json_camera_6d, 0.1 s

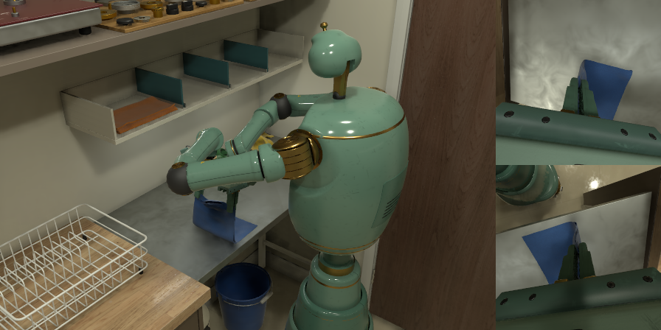R -55 145 1658, -10 93 34, -60 21 -77, 5. L -172 101 1735, -22 89 40, 61 -20 77, 4. Base. Camera 1919, -1 -88 -48
{"right": {"position": [-0.055, 0.145, 1.658], "rotation": [0.791, 0.285, -0.542, -0.603, 0.213, -0.769], "gripper": 0.005}, "left": {"position": [-0.172, 0.101, 1.735], "rotation": [-0.766, -0.411, 0.495, 0.606, -0.203, 0.769], "gripper": 0.004}, "base": [0.000, 0.000, 0.000]}

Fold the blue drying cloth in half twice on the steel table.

{"right": {"position": [-0.058, 0.154, 1.658], "rotation": [0.790, 0.288, -0.541, -0.601, 0.195, -0.775], "gripper": 0.004}, "left": {"position": [-0.175, 0.108, 1.736], "rotation": [-0.765, -0.414, 0.493, 0.604, -0.194, 0.773], "gripper": 0.001}, "base": [0.000, 0.000, 0.000]}
